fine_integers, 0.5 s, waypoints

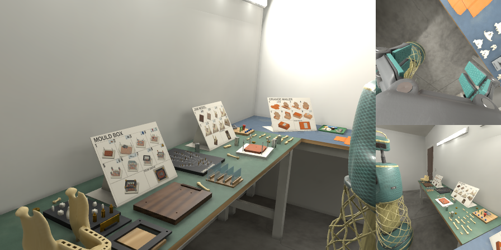R 578 -437 1321, 0 0 -100, 0 -100 0, 112. Base. Camera -1399 873 1487, 97 3 -22, 4 -100 4
57809,-43722,132110,-31407,0,-32,11190,0,0,0

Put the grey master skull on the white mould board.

57916,-43724,132080,-31412,0,3,11194,12818,-1,12
